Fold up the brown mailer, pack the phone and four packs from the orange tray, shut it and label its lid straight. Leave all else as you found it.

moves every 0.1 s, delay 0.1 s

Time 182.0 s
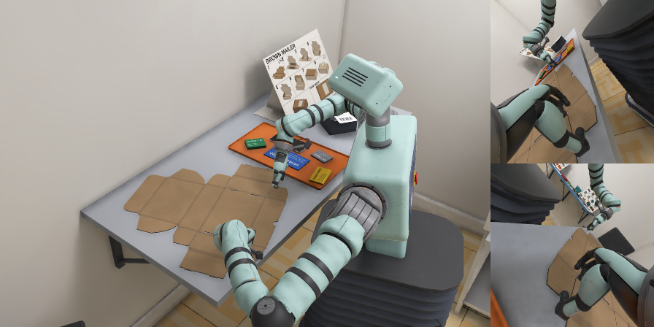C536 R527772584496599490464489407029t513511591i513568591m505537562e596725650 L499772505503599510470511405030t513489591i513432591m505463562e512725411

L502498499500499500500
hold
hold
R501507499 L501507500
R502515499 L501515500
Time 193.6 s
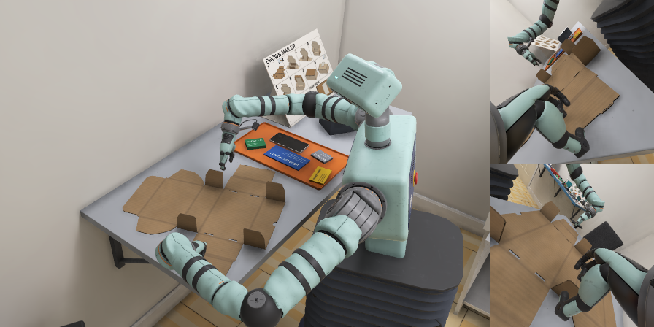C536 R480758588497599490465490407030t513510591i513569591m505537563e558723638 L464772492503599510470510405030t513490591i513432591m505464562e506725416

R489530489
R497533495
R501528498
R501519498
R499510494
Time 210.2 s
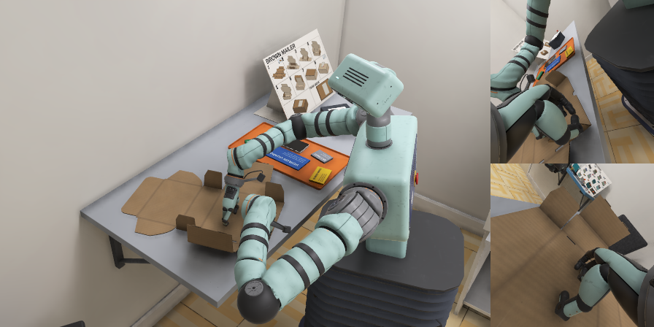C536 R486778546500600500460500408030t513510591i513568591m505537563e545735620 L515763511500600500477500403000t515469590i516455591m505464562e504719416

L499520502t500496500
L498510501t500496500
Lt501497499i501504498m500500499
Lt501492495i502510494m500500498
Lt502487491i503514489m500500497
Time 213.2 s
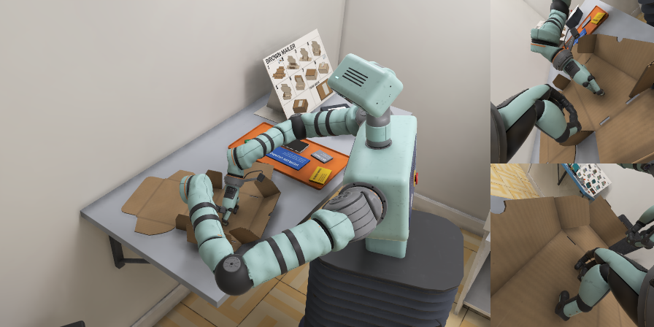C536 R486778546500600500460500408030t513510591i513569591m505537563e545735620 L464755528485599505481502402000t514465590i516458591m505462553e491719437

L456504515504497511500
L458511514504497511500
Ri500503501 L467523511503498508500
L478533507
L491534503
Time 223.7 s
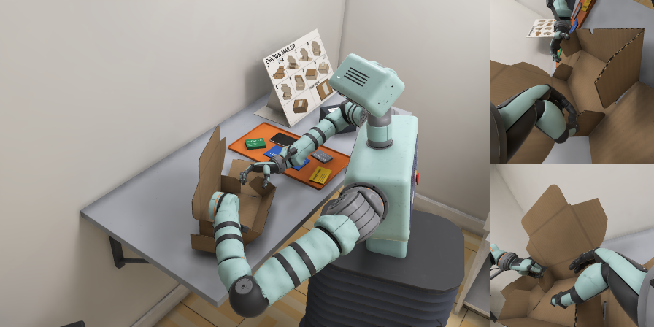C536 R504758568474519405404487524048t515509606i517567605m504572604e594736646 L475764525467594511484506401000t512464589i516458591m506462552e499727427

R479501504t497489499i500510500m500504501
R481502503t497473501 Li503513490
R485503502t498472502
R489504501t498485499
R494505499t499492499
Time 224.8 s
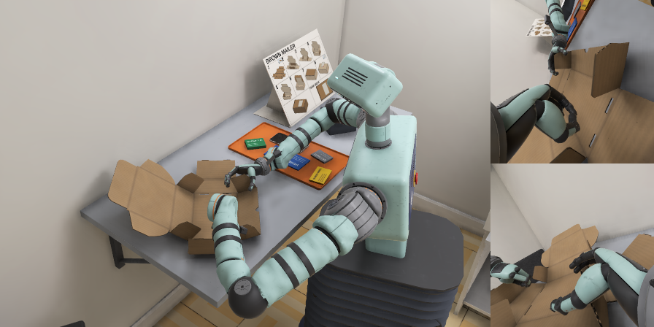C536 R492762570474519405404487524061t513500604i517573605m504574605e582733645 L474765525467594511484506401000t512464590i516458591m506462552e499728427

R501496499 L501477500
R503496498t499503500 L496467499
R508497495500499501500t500503500 L489463499500499500500
R515497491500497500500t501501500 L480469498500497500500e493486506
R521498488499495500500 L471483498500495500500
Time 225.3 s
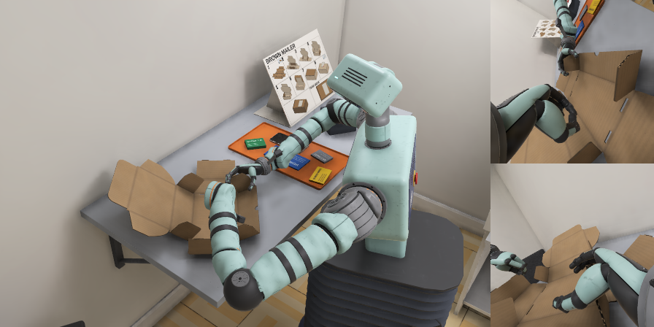C536 R494761569475519405404487523056t512505604i517573605m504574605e584734645 L471751525467594510486506401000t512464590i516458591m506462552e496719428

R525499485499495500500 L470493497500495500500
R527498483499494500500 L475496497500496500500
R528498483499494500500 L484497498
R526498484499494500500
R521498487499495500500 L500498500
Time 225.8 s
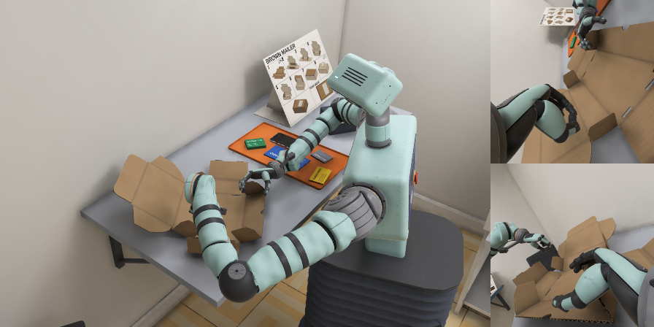C536 R506761561483518403402487515056t513505604i517573605m504574605e588734646 L458748524467594508492506400000t512464590i516458591m506462552e494718430

R514497491500497500500m499499500
R507491495
R502481498500499500500
R497475502502500499500
R494473503505500497500
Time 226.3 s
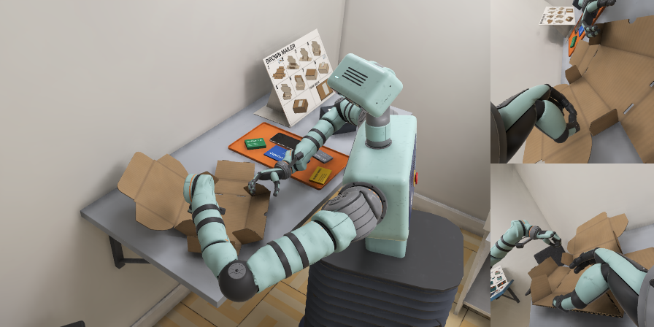C536 R513757557488518402401487510056t513505604i517573605m503573605e590733647 L458748524467594508492506400000t512464590i516458591m506462552e494718430

R494475506509499495500m501500500e514520493
R493481510513500492500e504510496
R491487512515501491500e491492503
R490488512515501491500
R490488511515500491500
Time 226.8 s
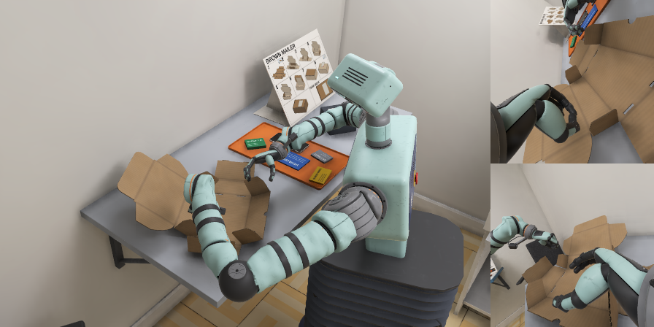C536 R508747562492537408400498508056t513505604i517573605m504573605e593736646 L458748524467594508492506400000t512464590i516458591m506462552e494718430

R490488509515500491500
R491489507516501491500
R491491504516500491500
R491492501514498494500t500496500i500505500m500505500
R492494499512494499500t500493500i500508500m500507500
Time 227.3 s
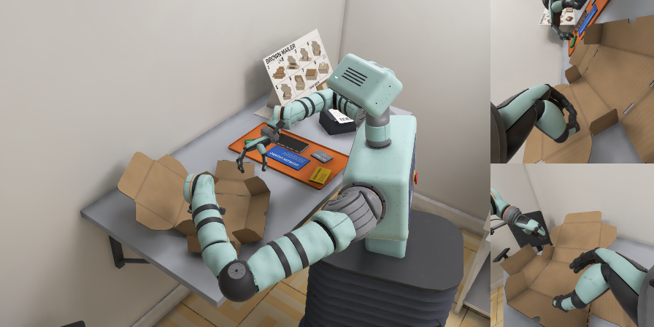C536 R503742567500563422401513510056t513505604i517573605m504573605e581720649 L458748524467594508492506400000t512464590i516458591m506462552e494718430

R494496498510490503500
R495497497508487505500
R495497495507485507500
R495497494507485508500
R495498493507486507500
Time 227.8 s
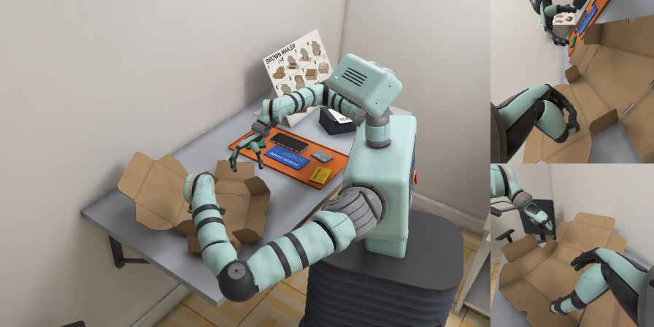C536 R499741566511578438401506490070t513498604i517581605m504580605e570717646 L458748524467594508492506400000t512464590i516458591m506462552e494718430

R495499492507486507500
R495500491508485508500
R495500491507485508500
R496501490507486507500
R496501490507486507500
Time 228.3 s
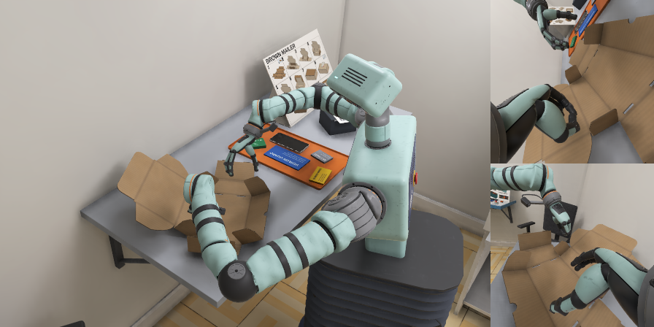C536 R496742563515586452407497465070t513498604i517581605m504580605e564718643 L458748524467594508492506400000t512464590i516458591m506462552e494718430

R496502490507485507500
R496503490507485507500
R496504491507486508500
R497505491507486508500
R496507489508486507500
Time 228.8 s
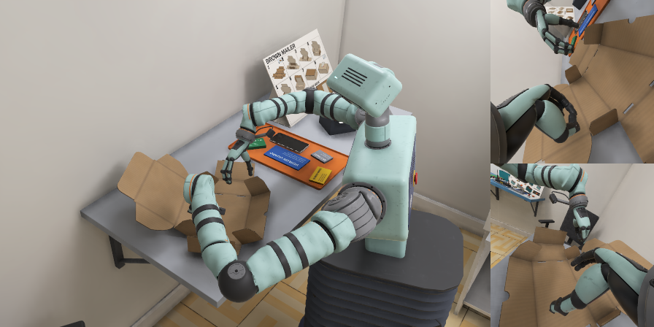C536 R493744558514594469421492439070t513498604i517581605m504580605e556720637 L458748524467594508492506400000t512464590i516458591m506462552e494718430

R495511487508486507500
R494515486508486507500
R494518485509486507500
R494521485509486506500
R495522487508487506500
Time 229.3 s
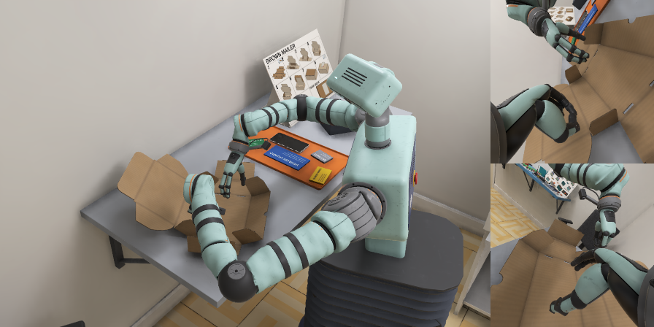C536 R489753551508599487442494419070t513498604i517581605m504580605e547723629 L458748524467594508492506400000t512464590i516458591m506462552e494718430

R496521489507489506500
R497517491506491505500
R499510494503494503500
R500503498501498502500
hold
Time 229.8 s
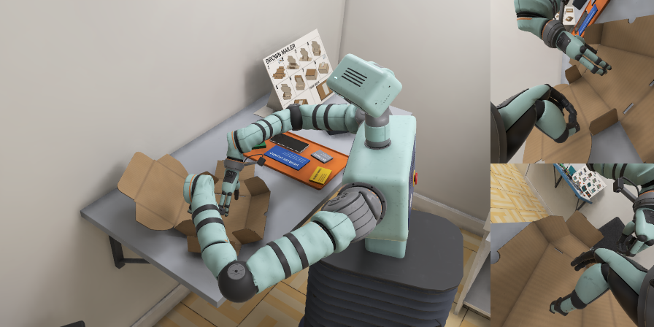C536 R486763546501600500459500409070t513498604i517581605m504580605e542727622 L457748524467594508492506400000t512464590i516458591m506462552e494718430

R502498500
hold
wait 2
R502498501
R503498501
R502498501
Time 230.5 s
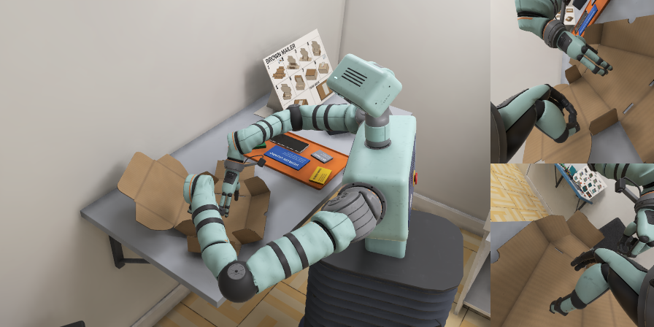C536 R486763546500600500459500409070t513498604i517581605m504580605e542727622 L457748524467594508492506400000t512464590i516458591m506462552e494718430

hold
hold
B500500501
B501496511
B501490525
B501486534
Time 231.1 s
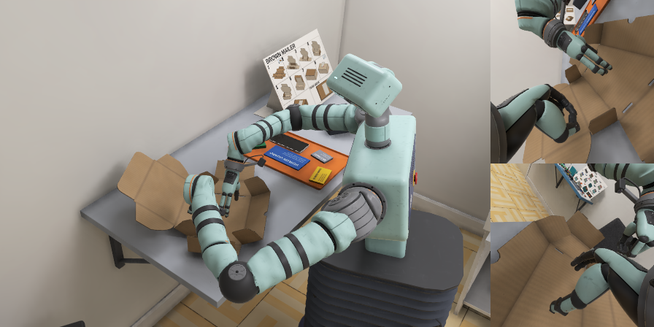C536 R486763544500600500462500408070t513498604i517581605m504580605e539727622 L457748521467594507495506400000t512464590i516458591m506462552e498718428

B501487530
B501493516
hold
hold
hold
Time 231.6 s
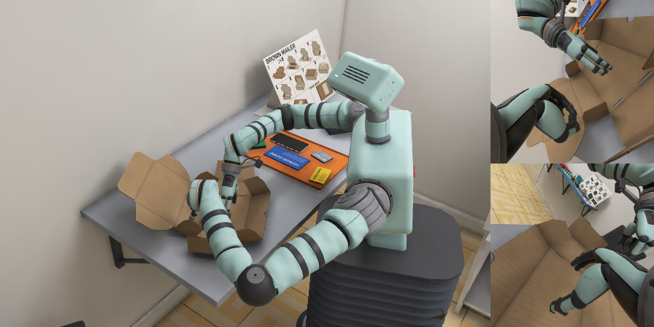C536 R485763542500600500468500405070t513498604i517581605m504580605e534727622 L459748517466594505502505400000t512464590i516458591m506462552e504718426

R502498500
L502498502
hold
hold
hold
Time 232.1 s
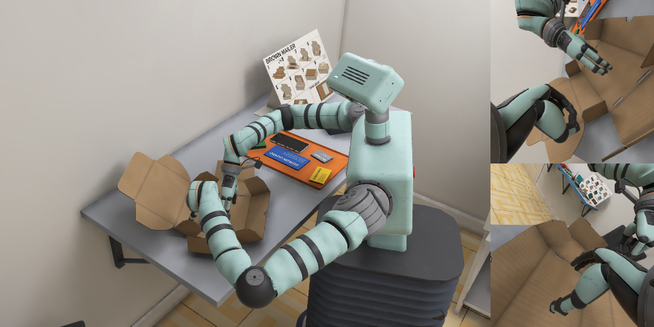C536 R485763541500600500468500405070t513498604i517581605m504580605e534727622 L458748516466594505502506400000t512464590i516458591m506462552e504718426

R497507506 L511498498500501498500
R493515513 L523498496499501495500
R491520516 L533497495498502492500
R491521515500499500500 L540497494498502489500
R495517509 L545497493498502488500
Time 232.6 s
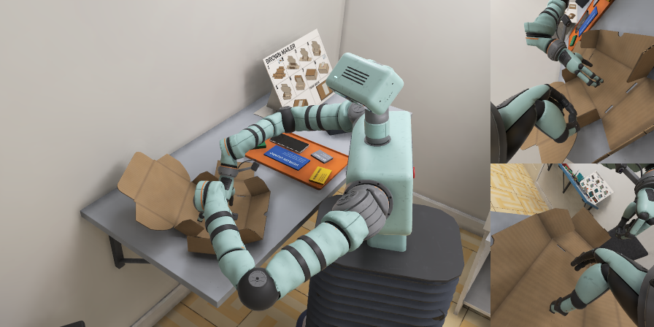C536 R482769545500600500468500405070t513498604i517581605m504580605e536730622 L467748514473596504500504400000t512464590i516458591m506462552e505716423

R499512503 L547497492498503488500
R501510501 L547499491498503487500
R502509500 L545503490498503487500
R502509501m500501501 L534515488498503490500
Rt501500501 L521528486499502493500
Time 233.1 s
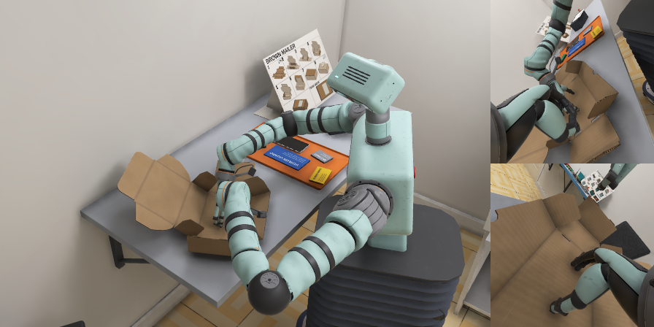C536 R480775547499600499469499405070t512498604i517581605m503580604e537734622 L493748509494600501496501400000t512464590i516458591m506462552e511711416

L510530487
Rm501502502 L503525493
R501509502 L501517511
Rm500504502 L502510528499500500500
L504507534
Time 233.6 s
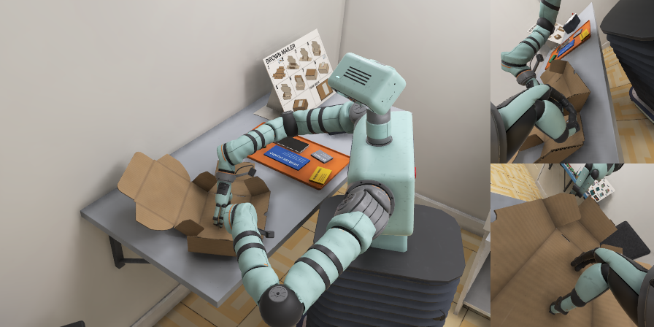C536 R480775547499600499469499405070t512497605i517581605m503579604e537734622 L499762506500600501494501400000t512464590i516458591m506462552e515717413

L506507533
Rt501501500m500505502 L509510529
L510513526
Rm500505502 L508515520
Rt502501500m500506501 L506515514
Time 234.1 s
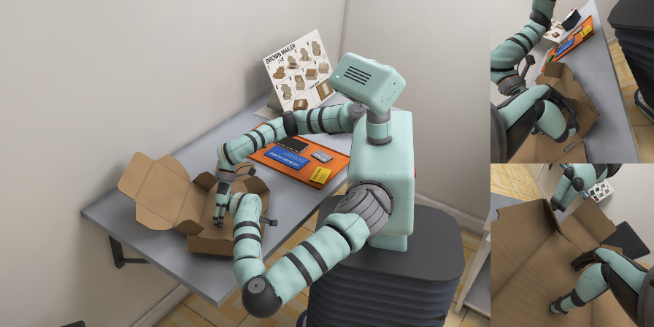C536 R480775547499600499469499405070t512498605i517581605m504579605e537734622 L503769524500600500494500400000t512464590i516458591m506462552e506729429

Rm500506501 L504512507
L502508502
L501505500
L499499499
Rm500506501 L495484495
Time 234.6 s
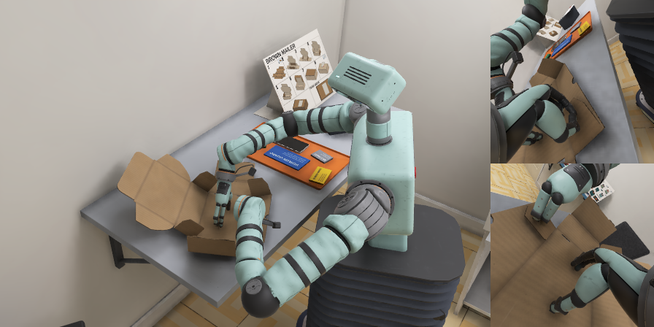C536 R480775548499600499469499405070t513498604i517581605m504580605e537734622 L505774527500600500494500400000t512464590i516458591m506462552e506733431

Rt502500500 L491469490e496480491
Rm500507501 L490464488
L493466488
L505472485
Rm499507501 L518481483
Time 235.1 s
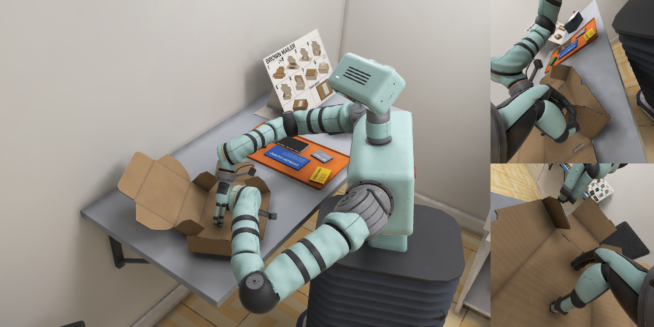C536 R480775548499600499469499405070t513498604i517581605m504580605e537734622 L501760522500600500494500400000t512464590i516458591m506462552e505722426

L522500486
Rt501499500 L520518491
Rm499508501 L513522496
L506517499
L502509500
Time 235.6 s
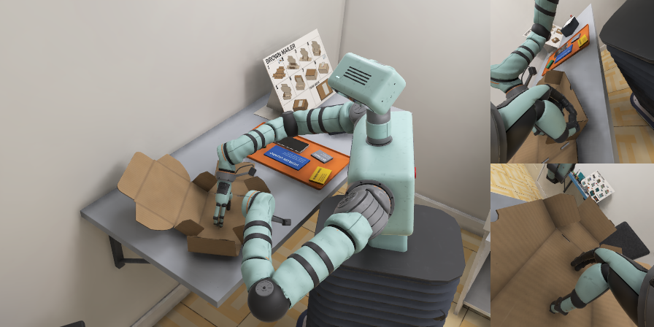C536 R480775548499600499469499405070t512498604i517581605m503580605e537734622 L510762515500600500494500400000t512464590i516458591m506462552e510722420

hold
hold
hold
Rm499509501 L495500501
L491500502
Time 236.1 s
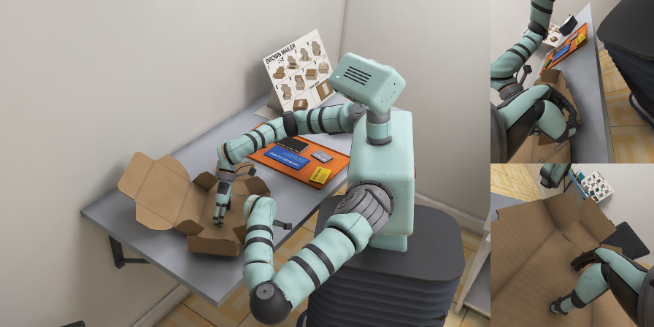C536 R480775548499600499469499405070t512498604i517581605m503580605e537734622 L511764515500600500494500400000t512464590i516458591m506462552e510723419

L491501502
L491501501
Rt502499500 L490497501
Rt502499501m500510501 L487492501
L484491502
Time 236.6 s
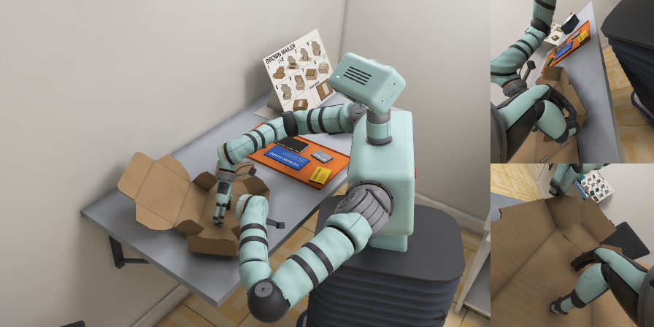C536 R480775548499600499469499405070t512498604i517581605m503580605e537734622 L506764516500600500494500400000t512464590i516458591m506462552e509723421

Rt502498500 L481491503
L479492503
Rt501497500i500499501m500506501 L477494503
Rt500503501i500496501m499500500 L475497503
Rt500508501i500493501m500498500 L474500504
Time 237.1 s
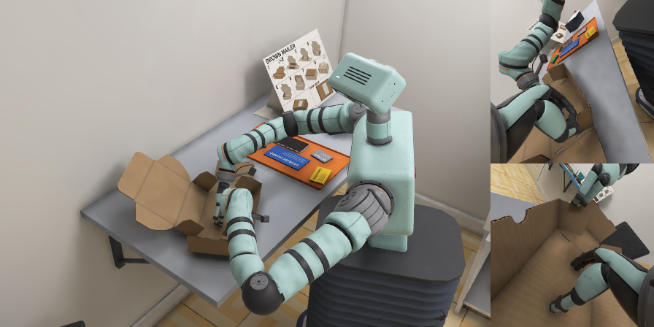C536 R480775547499600499469499405068t512499606i517580606m503580605e537734622 L493760518500600500494500400000t512464590i516458591m506462552e506720424

Rt501514501i500490501m500496500 L476504504
Rt501519500i500489500m500495500 L479504503
Rt501517501i500490501 L485492502500499501500
Rt501515501i500492501 L487481501500499503500
Rt501511501i500495501m500499501 L478481503501498507500
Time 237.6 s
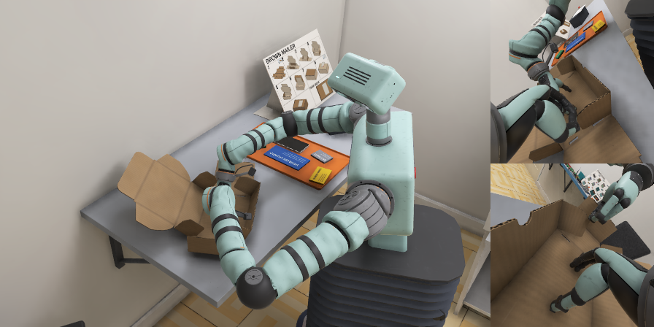C536 R480775547500600499469499405065t512499605i517577606m503577605e537734622 L483758519499600500495500400000t512464590i516458591m506462552e503720427

Rt501507500i500497500m500501500 L466487505502497511500
Rt500504501i500498500m500502501 L459492506503497513500
Rt500503500i500499500m500503501 L458495506503497514500
Rt500502500i500501500 L457496506502496515500
Rt500501500 L458498506502496514500
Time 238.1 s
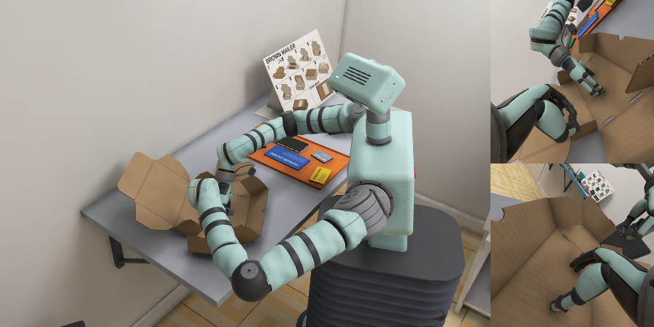C536 R480775547500600499469499405065t512499605i517578606m503576605e537734622 L463753522478598504500504400000t512464590i516458591m506462552e501719431

L463508505502498510500
Rm500504501 L469517504501499506500
Rt501500500i500502500 L477520503
L486518502
Rt500499500 L497513500
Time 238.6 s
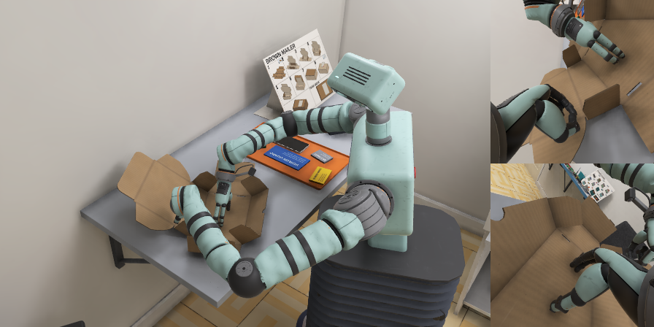C536 R480775547500600499469499405065t512499605i518578606m503576605e537734622 L445759524466594505502506400000t512464590i516458591m506462552e499725439

L507508499
L513501498
L516495498
L520495498e506502491
L524496497
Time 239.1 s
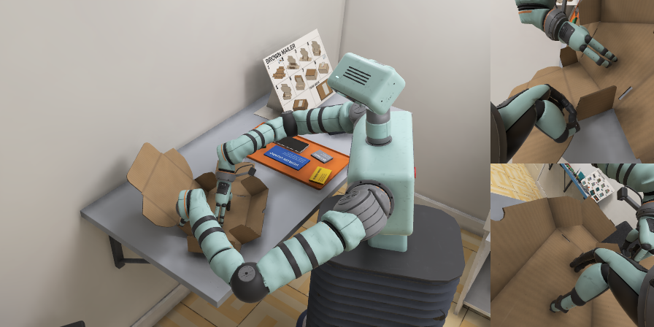C536 R480775547500600499469499405065t512499605i518578606m503576605e537734622 L451760523465594505502506400000t512464590i516458591m506462552e500726436

L525499497
L525502498
L523505498
L520508498
L512510499500500499500
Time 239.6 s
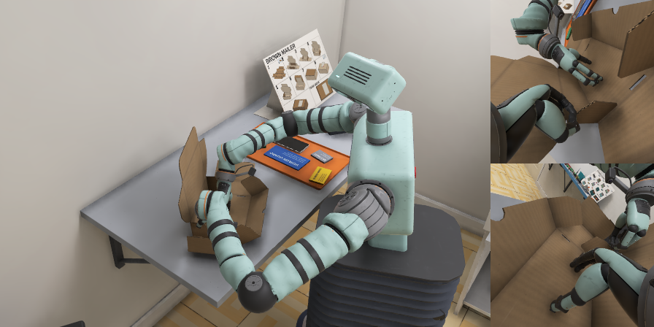C536 R480775547500600499469499405065t512499605i517578606m503576605e537734622 L464761522465594505502506400000t512464590i516458591m506462552e504727430

L504510500
L501510500
hold
hold
R501498501501498500500
R501485502501496500500
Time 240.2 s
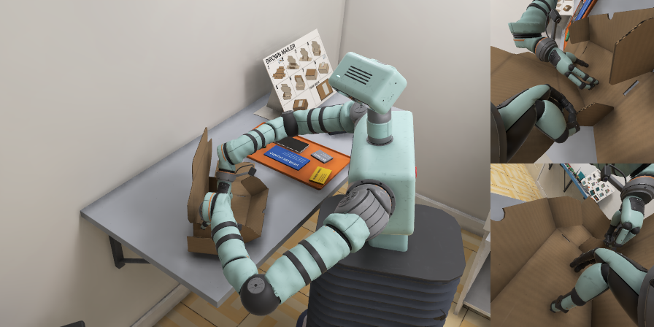C536 R480775547499600499469499405065t512499605i517578606m503576605e537734621 L466762522466594505503507400000t512464589i516458591m506462552e505728429

R501466502500495500500t501500500
R502455504499495499500t500500499i500500499m500498499
R504461507497500495500t500506499i500494499m500492499
R505470510495507491500t500510500i500490500m500488500
R506477514495511489500t500510500i500494500m500495500
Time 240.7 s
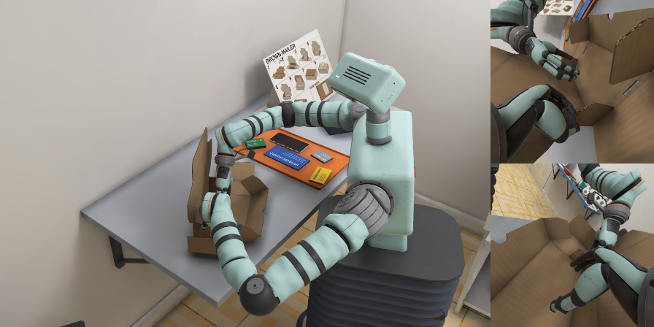C536 R482759549502600498474499403064t513500605i517577605m503577605e535724625 L466762522466594505502507400000t512464589i516458590m506462552e505728429

R507480515494513488500t500504500i500495500m500495500
R509482516493513488500t500503500i500496500
R510485516494513488500t500503500i500497500
R512490516494513489500t501515498i500491499m500494499
R513493516493513489500t500501500i500499500m500499500
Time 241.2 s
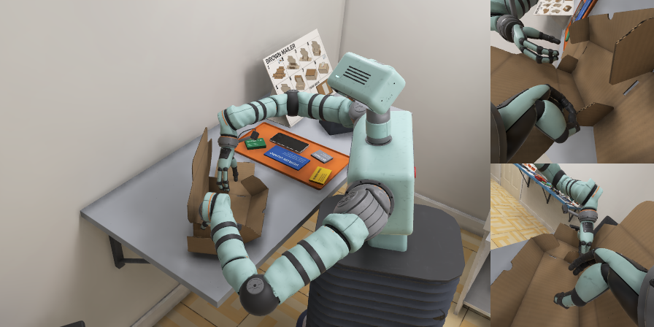C536 R487748557521596484451496413046t513510605i517568605m503568605e540718634 L466762522466594505502507400000t512464589i516458590m506462552e505728429

R510496512490512492500m500501500
R506499507488512495500
R505501506488513496500
R505501506487513496500
R505501505487512496500
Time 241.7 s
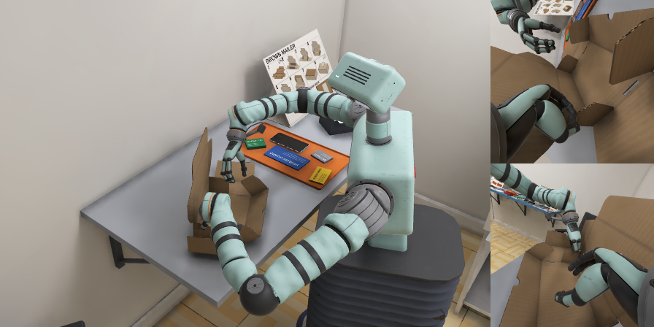C536 R492747562527588460431489429043t513511605i517567605m503567605e551721642 L466762522466594505502507400000t512464589i516458590m506462552e505728429

R505501505487512496500
R505502505487513497500
R506502505487513497500
R506502505487512496500
R506503505487512496500
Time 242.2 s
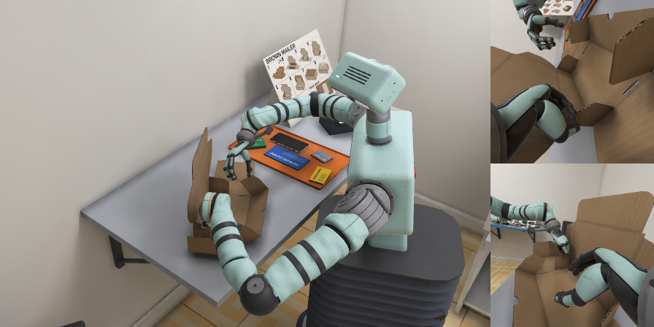C536 R494747564519573434415478452044t512511605i517567605m503568605e564728647 L466762522466594505502507400000t512464589i516458590m506462552e505728429

R506503504488513497500
R506503504488513497500
R507503504487512497500
R507504504487512496500
R507504504487513496500
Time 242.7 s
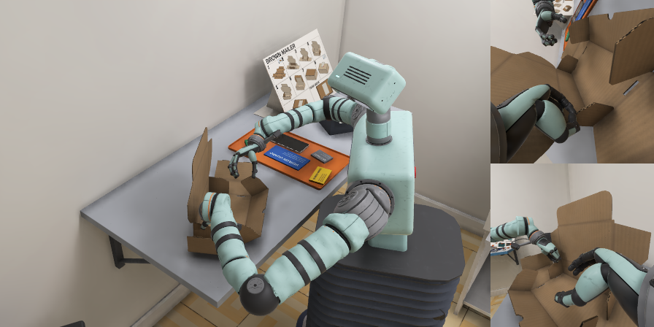C536 R498748567504554416405476480044t512511605i517567605m503568605e578734650 L466762522466594505502507400000t512464589i516458590m506462552e505728429

R507504504487513497500
R507504504487513497500e518504501
R507504503487512496500e517507499
R508504501488511497500e524528488
R507504501489510497500e531544476
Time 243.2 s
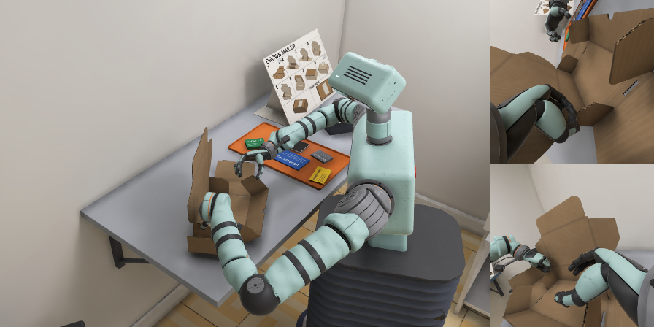C536 R501750569485532406402481509044t512511605i517567605m503568605e589737651 L466762522466594505502507400000t512464589i516458590m506462552e505728429

R505503502492509498500e527539475
R503502502494507499500
R501501501496504499500
hold
hold
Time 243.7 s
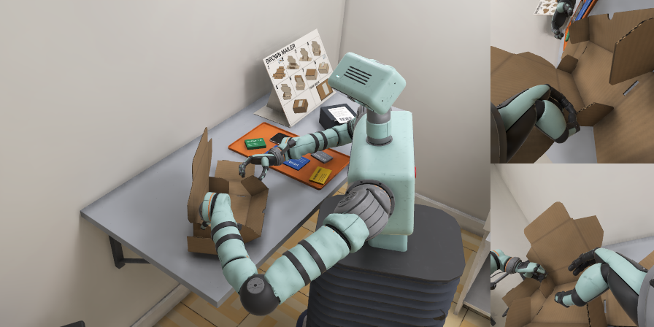C536 R503751570472519406404487525044t512511605i517567605m503568605e601753640 L466762522466594505502507400000t512464589i516458590m506462552e505728429

hold
hold
hold
R499500499
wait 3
R497508499
